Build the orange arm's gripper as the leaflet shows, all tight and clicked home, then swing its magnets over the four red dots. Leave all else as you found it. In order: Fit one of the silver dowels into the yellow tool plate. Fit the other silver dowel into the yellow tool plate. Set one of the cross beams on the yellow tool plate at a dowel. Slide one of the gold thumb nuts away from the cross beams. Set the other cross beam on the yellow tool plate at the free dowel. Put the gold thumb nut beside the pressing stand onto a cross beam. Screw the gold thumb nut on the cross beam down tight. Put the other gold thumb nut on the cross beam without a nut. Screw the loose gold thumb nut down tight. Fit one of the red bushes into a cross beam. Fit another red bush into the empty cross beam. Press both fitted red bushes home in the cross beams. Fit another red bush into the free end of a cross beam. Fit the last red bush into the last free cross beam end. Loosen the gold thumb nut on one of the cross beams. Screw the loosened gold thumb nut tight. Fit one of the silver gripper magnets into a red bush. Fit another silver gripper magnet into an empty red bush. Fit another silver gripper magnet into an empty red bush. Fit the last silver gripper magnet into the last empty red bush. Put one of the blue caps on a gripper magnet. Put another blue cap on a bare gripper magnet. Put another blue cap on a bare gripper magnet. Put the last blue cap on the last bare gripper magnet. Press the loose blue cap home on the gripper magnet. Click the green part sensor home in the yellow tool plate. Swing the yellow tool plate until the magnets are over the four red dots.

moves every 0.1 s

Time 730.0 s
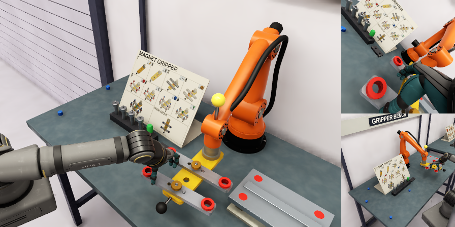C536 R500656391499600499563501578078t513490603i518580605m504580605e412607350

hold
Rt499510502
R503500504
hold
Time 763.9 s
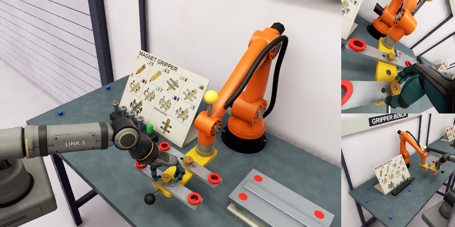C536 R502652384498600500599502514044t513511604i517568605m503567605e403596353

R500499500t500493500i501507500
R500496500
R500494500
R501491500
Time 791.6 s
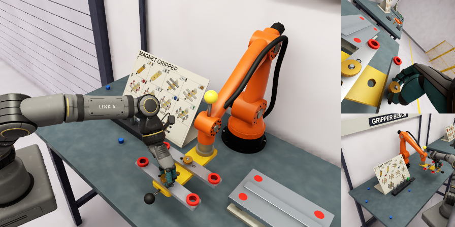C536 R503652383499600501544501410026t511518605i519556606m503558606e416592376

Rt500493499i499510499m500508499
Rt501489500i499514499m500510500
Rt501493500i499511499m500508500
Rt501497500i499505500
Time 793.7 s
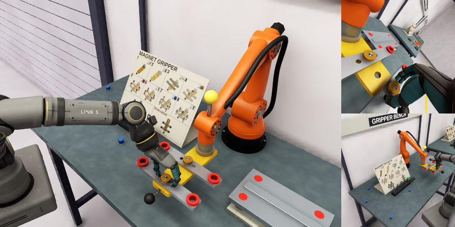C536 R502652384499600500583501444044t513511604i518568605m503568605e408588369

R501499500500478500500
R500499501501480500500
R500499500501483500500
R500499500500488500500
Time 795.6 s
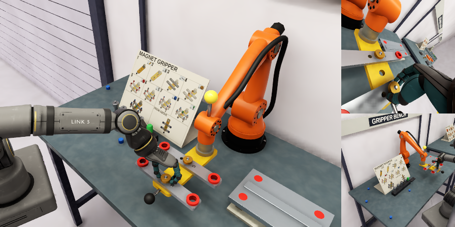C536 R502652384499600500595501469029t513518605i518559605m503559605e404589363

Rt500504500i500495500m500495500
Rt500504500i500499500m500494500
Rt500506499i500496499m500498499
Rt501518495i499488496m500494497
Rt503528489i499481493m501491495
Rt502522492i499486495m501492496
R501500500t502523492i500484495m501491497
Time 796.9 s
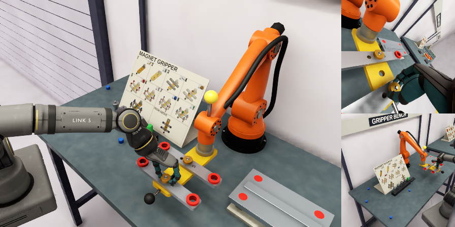C536 R502652384499600500594501466021t512522604i518554605m503555605e405589365

R500501499500510500500t504531487i499481492m501488495
Rt505531487
R500500499500503500500
Rt506531487
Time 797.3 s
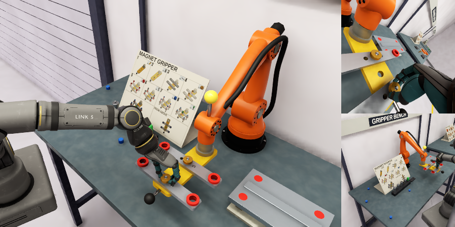C536 R503652384499600500590501457020t511522604i519553605m504556605e405589366

hold
hold
R500501499500503500500t508534484i497480491m500486494
R500501499500507500500t508535483i497479491m500485494
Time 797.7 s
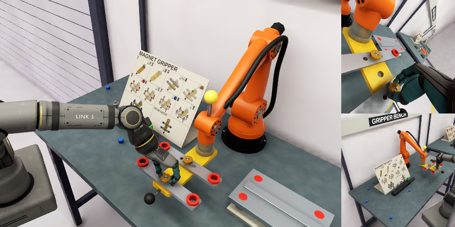C536 R503652384499600501590501455020t512522604i515554605m503555605e406589366

R500501499500511500500
R499500498500515500500m501486494
R500500499500515500500
R500500499500513500500
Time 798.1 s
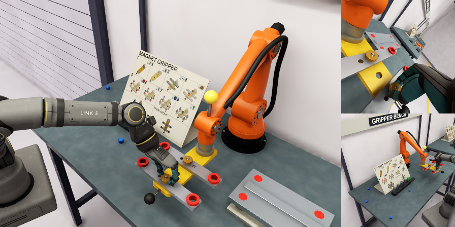C536 R503652384499600501582501443019t513523604i514553604m503556605e407589369

hold
hold
Rt505534484
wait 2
R499500498500504500500
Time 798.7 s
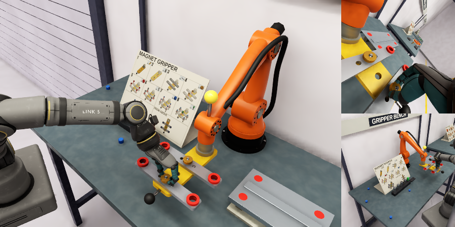C536 R503652384499600501580501439019t512523604i514553604m503556605e408589370

R499500498500507501500
R499500498500512501500
R499500498500515501500
R498500498500516500500
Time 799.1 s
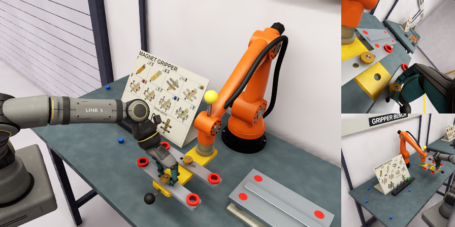C536 R503652384499600501573501432019t511523604i514553604m503557605e410589371

R498500498500513500500
R498500498500509500500
Rm501483493
hold
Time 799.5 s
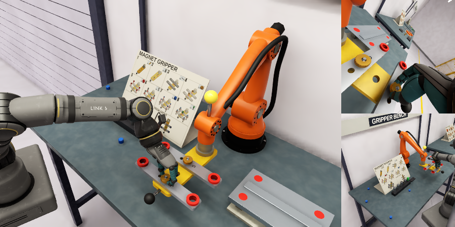C536 R503652385499600501566501425019t509523604i515553605m503557605e412590373

hold
Rt507526490i502484494m500487495
Rt502510498i501495499m499495499
Rt500499500i499501500m499500500
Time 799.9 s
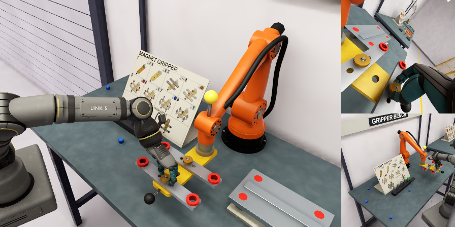C536 R503652384499600501565501424020t509522604i516552605m504558606e412590373

Ri499502500m500501500
Rt500499500i499503500m500502500
Rt500499500i499502500m500502500
Rt500495500i499505500m500505500
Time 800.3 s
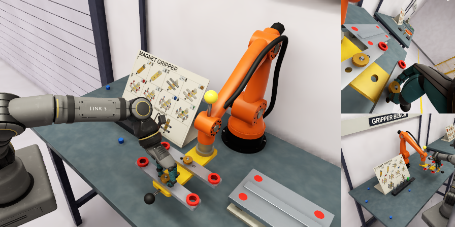C536 R503652384499600501564501423026t509520604i515556605m504560606e412590373

Rt502489500i500513500m500510500
Rt503490500i501512500m500508499
Rt503494500i501508500m499504499
Rt502499500i502502500
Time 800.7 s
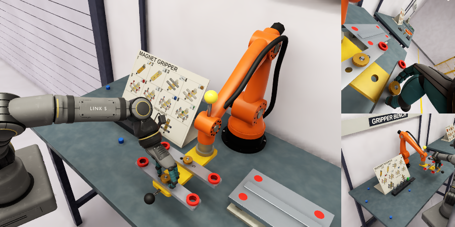C536 R503652384499600501564501423045t512510604i516568605m503568605e412590373

Ri502500500
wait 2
R500499500500497500500e497497502
R500499500500494500500
R500499500500490500500
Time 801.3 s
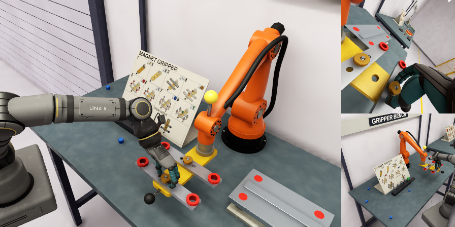C536 R503652384499600501566502425044t513511604i517568605m503568605e411589373

R500499500500486500500
R500499501500483500500
R500499500500481500500
R500499500500480500500
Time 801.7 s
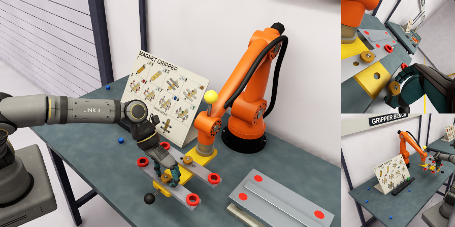C536 R502652384499600501578501438044t513511604i517568605m503568605e408588371

R500499500500480500500
R500500500500482500500
R500500500500485500500
R500500500500488500500
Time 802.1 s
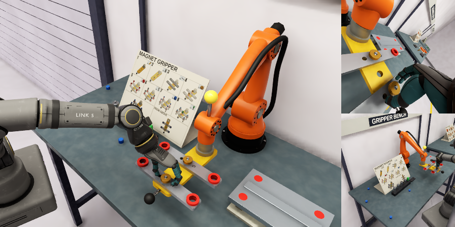C536 R502652384499600500590501456044t513511604i517568605m503568605e405588367

R500499500500492500500
hold
hold
hold
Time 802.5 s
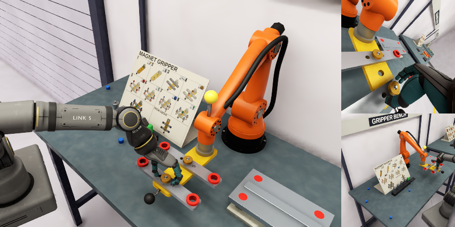C536 R502652384499600500593501462044t513511604i517568605m503568605e404588366

R501501501t500503500i500497500m500497500
Rt500505500i500495500m500495500
hold
R501501500t500505500i500495500m500495500
Rt500504500i500495500m500495500
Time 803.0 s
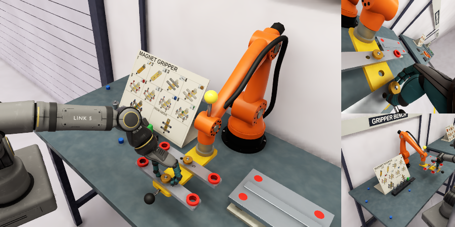C536 R502652384499600500593501462035t513515604i517563605m503563605e405588366

R501501500t500504500i500495500
Rt500504500i500495500m500495500
Rt500504500i500495500m500495500
Rt500504500i500495500
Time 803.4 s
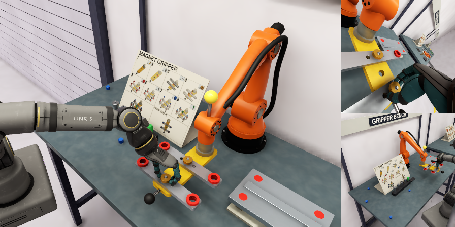C536 R502652384499600500593501462026t513519604i517558605m503558605e405588366

Rt500504500i500495500m500495500
R500501500t499505500i500495500m500495500
Rt498505500i500494500m501495500
R499502500500501500500t498506500i500493500m501494500
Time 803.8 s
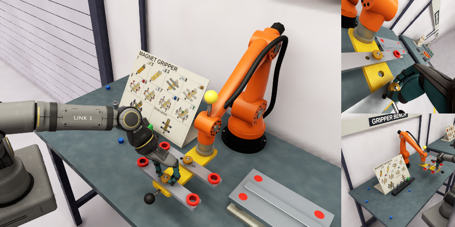C536 R503652384499600500593501462020t515521605i518554606m503554606e405588366

R500503499500503500500t498507499i500492499m501494499
R500503499500507500500t498503499i500491499m500493499
R500503499500512501500i500491499m500492499
R500503500500514501500i499496499
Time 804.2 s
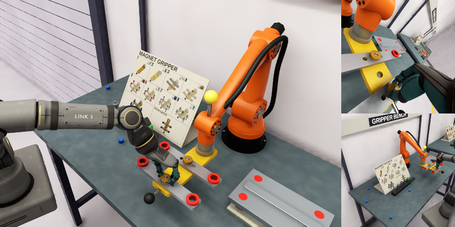C536 R503652384500600500591500458018t516521605i518551607m503552606e406588367

R499503500500512501500m500492499
R499504500500509500500t498504499
Rt500517496i499485495m501492496
Rt502530489i498477490m501487493
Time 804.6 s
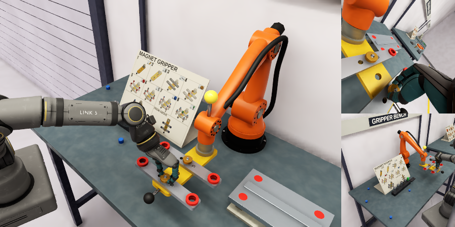C536 R503652384500600500584500446017t513520605i518548606m503550607e407588369

Rt505540481i497471485m501484490
Rm501484491
R498504498m503485492
Ri497475486
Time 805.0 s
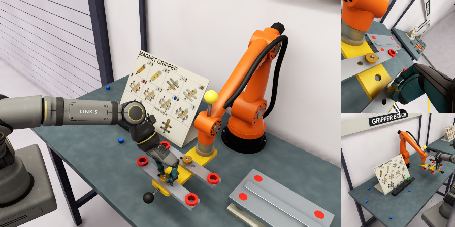C536 R504651385500600501584500446012t514521605i518544605m501549605e407588369

Rm503485493
R501499496499500500500t504519490i498486492
R500496499500500499500t503503500m500495500
Rt503497504i500497499
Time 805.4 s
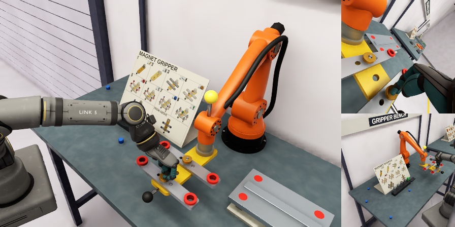C536 R503650384500600500584500446000t511557590i515522594m504535599e407588369

Rt504499502i500498499m501497500
Rt504501500m501496499
Rt503504499i500499499
R501498502t501496503i500507504m500502501
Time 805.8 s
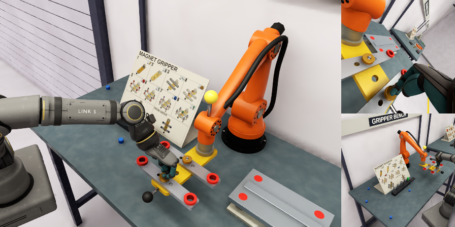C536 R504650384501600500584500446000t512557591i516521594m504532599e407588369

R501497503t498477511i501527511m498518506
R501493501500499500500t499465512i502543511m498532506
R500490500500498500500t498458513i502540510
R500487500500495500500t498458513i501529505m498529508
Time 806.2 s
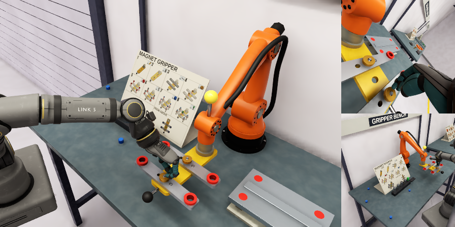C536 R504648384501600500585500447000t510545597i518547603m502552603e406588369

R500486501500491500500t499460513m500519505
R500485502500488500500t503478503i500512500m501510501
R499485502500487500500
R499486502500487500500t502495500
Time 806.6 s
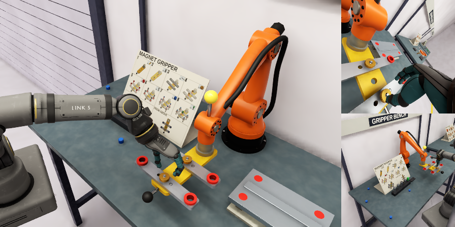C536 R503643385501600501591499459042t512512605i518566605m503566606e404587368

R498486502500487500500i500502500
R499488501500488500500
R499489501500490500500
R500492501500492500500
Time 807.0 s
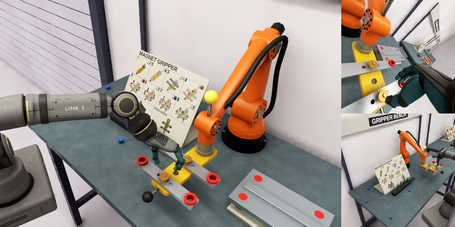C536 R503639385501600500596499471043t513511605i518567605m503567606e402587365

R501494501
R501496500500497500500
hold
hold
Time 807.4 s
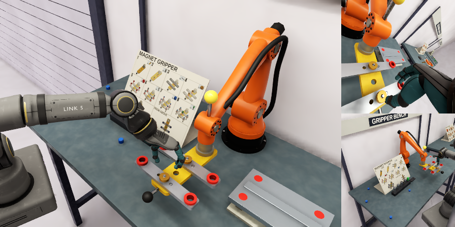C536 R503637385501600500597499475043t513511605i518567605m503567606e402587364

hold
R496500509500497500500t500499500i500501500m500501500
R492500518500494500500
R486498530500490500500
R481497538500487501500t500499500
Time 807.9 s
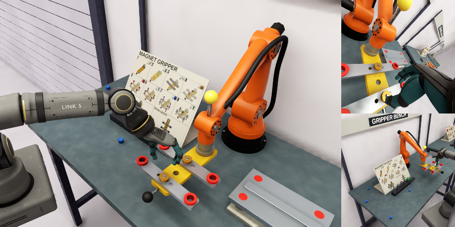C536 R501637390501600500598499480045t513511605i518568605m503568606e400586365

R475496546500483501500
R472497552500481500500
R470499556500480500500
R471501559500480500500
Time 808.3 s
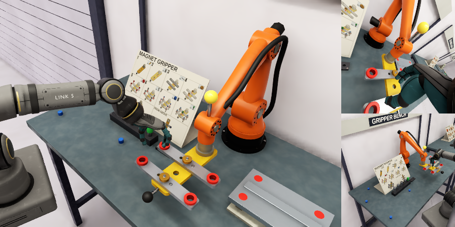C536 R492636406501600500600499500045t513510605i518568605m503568606e396584366

R472503559501481501500e500499502
R474505558501483501500
R475508558501485501500
R476511559500486500500e509497514
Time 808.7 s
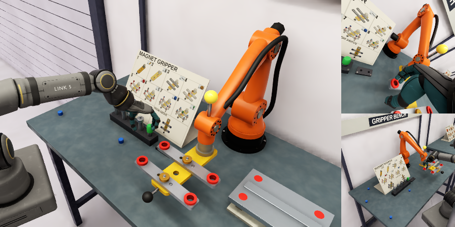C536 R482638425500600501598500521045t513510605i518568605m503568606e396583368

R476512559500487500500
R475512558500487500500
R475511557501487500500
R475512557501487500500
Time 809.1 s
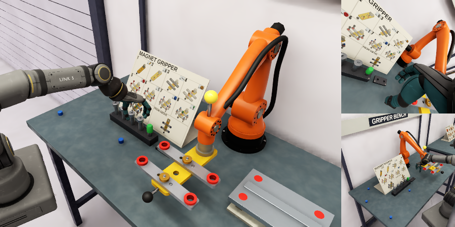C536 R473642445500600500594500535045t513510605i518568605m503568606e398582375

R474512559501487500500e514500523
R473512560500487500500
R472512560500487500500
R473513558500487500500
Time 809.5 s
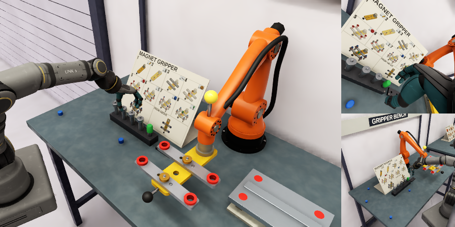C536 R466645462500600500588500547045t513510605i518568605m503568606e403582383

R474511557500486500500
R475509557501487501500
R475509558501487500500
R475510559501487500500
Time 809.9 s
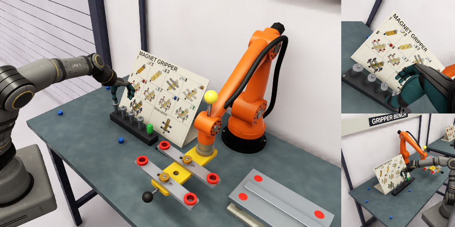C536 R455649483500600500579500561045t513510605i518568605m503568606e410585393

R475513557500488500500
R476517554500489500500
R479519545501492500500
R483521534501495500500
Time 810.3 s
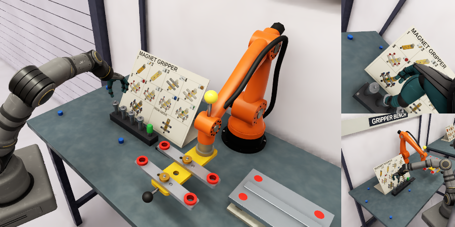C536 R447655502500600500570500571045t513510605i518568605m503568606e416591405

R489519519
R494516508e506508507
R498511501
hold
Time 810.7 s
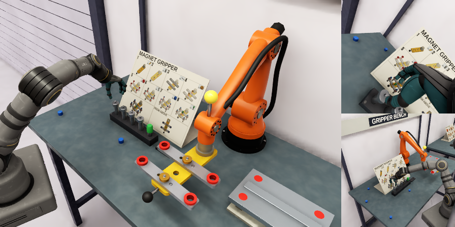C536 R444660507500600500569500572045t513510605i518568605m503568606e418594410

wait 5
R500499499
hold
hold
R500501497
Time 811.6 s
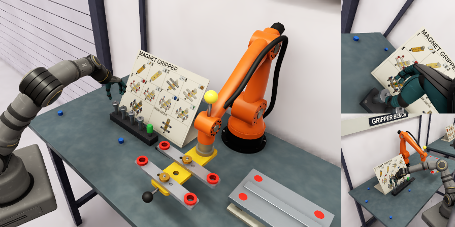C536 R444661506500600501569500572045t513510605i518568605m503568606e418594409

R499504495
R498508493
R497512493
R498515494
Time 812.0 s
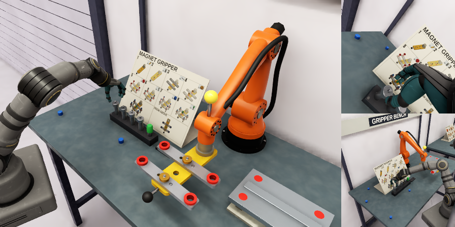C536 R443663505500600501569500572045t513510605i518568605m503568606e418593408

R498516497e506506500
R499515498
R500513499e509509500
R501510500
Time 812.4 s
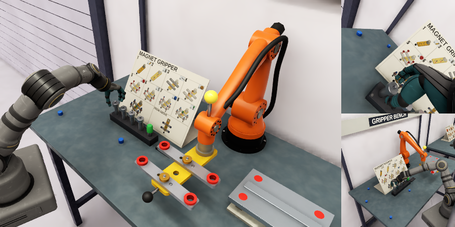C536 R443669504500600501569500572045t513510605i518568605m503568606e420595409

R500507500
R500504500
hold
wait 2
R501501500t500505500i500495500m500495500
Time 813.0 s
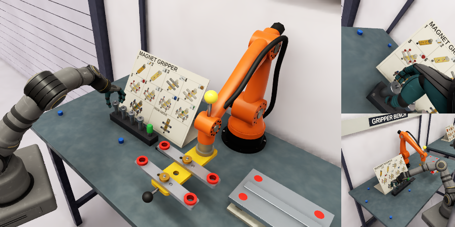C536 R443670504500600501569500572045t513510605i518568605m503568606e421596409

R501502501
Rt500505500i500495500m500495500
Rt500505500i500495500m500494500
Rt500504500i500495500m500494500
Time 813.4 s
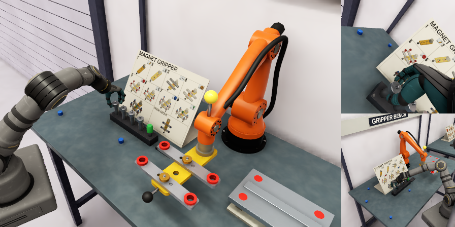C536 R443671504500600501569500572035t513515605i518563605m503562606e421597409

Rt500504500i500495500m500494500
Rt500505500i500495500m500494500
Rt500505500i500495500m500494500
Rt500500499i500495500m500499500
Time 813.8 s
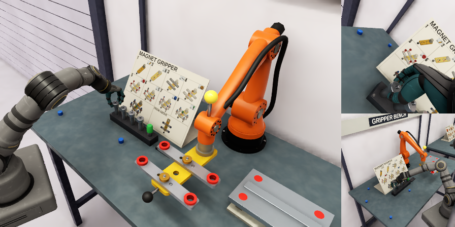C536 R443671504500600501569500572026t513519605i518557606m503556606e421597409

Rt500504499i500498499m500498499
Rt500510498i500496499m500497498
Rt501516497i499494498m500495498
Rt501516496i499492498
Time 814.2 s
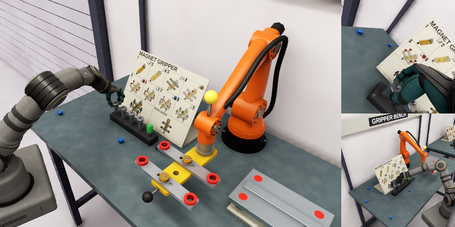C536 R443671504500600501569500572024t513520605i518556605m503556605e421597409

Rm501494498
R501498500i500491498
R500496500
R500493500
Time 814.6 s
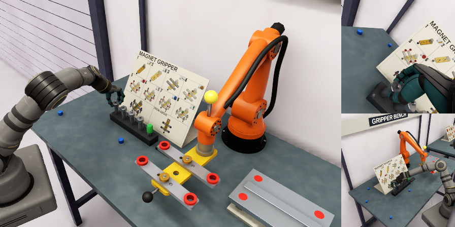C536 R443671505499600501569500572023t513520604i518556605m504556606e421597409

R500490499
R500487499
R500485499
R500484499
